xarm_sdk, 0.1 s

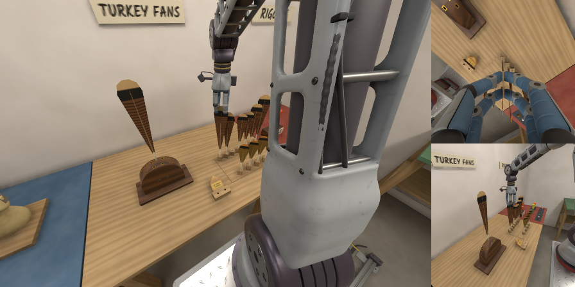R 738 -152 305, 0 0 -100, 76 -65 0, 0, tips 18 -5 146, 18 6 145, -18 6 146, -18 -5 146. Base. Camera 276 147 590, 65 -38 -65, -51 -86 0
arm.set_servo_cartesian([737.9, -151.7, 304.7, -179.9, 0.1, 49.7])
arm.set_gripper_position(0)
arm.move_thumb(18.4, -5.1, 145.9)
arm.move_index(18.4, 6.1, 145.3)
arm.move_middle(-18.4, 5.8, 146.2)
arm.move_ring(-18.4, -5.4, 146.4)
base.move(0.0, 0.0, 0.0)

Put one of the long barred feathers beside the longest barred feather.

arm.set_servo_cartesian([737.9, -151.7, 312.8, -180.0, 0.0, 49.6])
arm.move_thumb(18.4, 22.7, 127.0)
arm.move_index(18.4, -31.2, 117.0)
arm.move_middle(-18.4, -33.6, 115.0)
arm.move_ring(-18.4, 35.4, 114.5)
